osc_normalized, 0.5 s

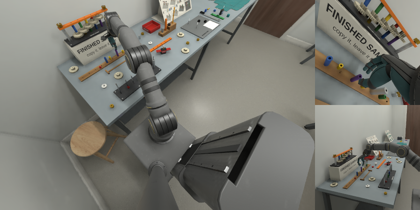R 666 -175 83, 0 0 -100, 99 -17 0, 24, tips 13 21 105, 20 57 105, 6 58 105. Base. Camera -17 113 551, 31 -32 -90, -72 -69 0

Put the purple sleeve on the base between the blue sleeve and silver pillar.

[0.007, 0.006, -0.213, -0.011, -0.011, -0.014, 0.40, 0.000, 0.000, 0.000, 0.000, 0.000, 0.000, 0.000, 0.000, 0.000, 0.000, 0.000, 0.000]
